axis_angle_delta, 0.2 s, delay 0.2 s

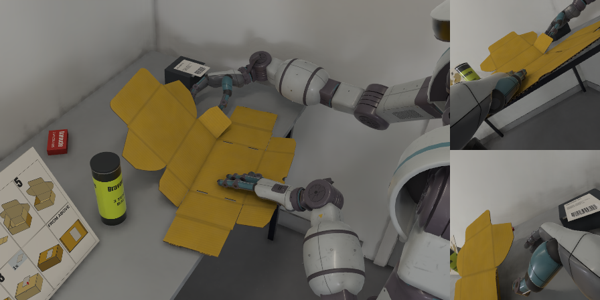R 833 -347 859, -7 92 -39, 100 8 0, 82, tips 22 7 154, 30 111 155, 6 108 155. L 515 -95 744, 37 -1 -93, -93 -3 -37, 34, tips 71 -128 92, 37 -177 120, 6 -189 126. Base. Camera 172 840 1810, 33 -68 -65, -88 -47 4

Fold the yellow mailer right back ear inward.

right position: 0.9 3.3 -1.0; rotation: 1.00 0.06 0.05 3.4; gripper: 6.5; thumb: 0.0 0.9 0.0; index: 0.0 -1.0 0.0; middle: 0.0 -0.9 0.0
left position: 0.0 0.0 -0.2; rotation: -0.15 0.96 -0.23 0.5; gripper: 3.3; thumb: 0.0 -0.1 0.0; index: 0.0 0.0 0.0; middle: 0.0 0.3 0.3
base: 0.0 0.0 0.0
